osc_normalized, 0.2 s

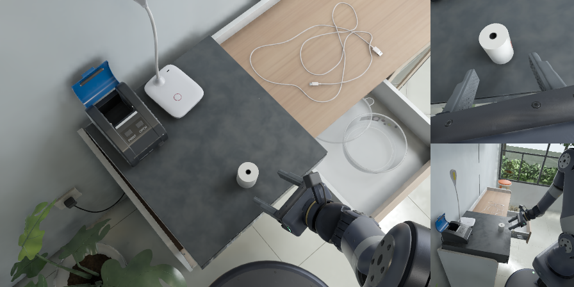R 102 -384 909, 61 -47 -64, -61 -79 0, 72. Camera 209 -152 1833, 2 -33 -94, -100 -9 1

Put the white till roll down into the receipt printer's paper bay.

[0.108, -0.062, -0.116, 0.000, 0.000, 0.000, -0.13]
